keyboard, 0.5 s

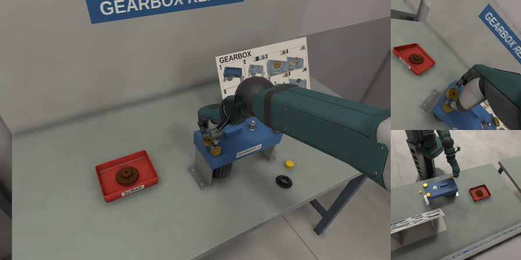R 49 493 482, 0 100 -1, -52 1 86, 14, tips 15 27 124, 15 66 125, 7 45 62. Base. Camera 699, 2 69 73, 100 -3 0

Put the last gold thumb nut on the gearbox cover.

> a14 f9 w69 e2 x14
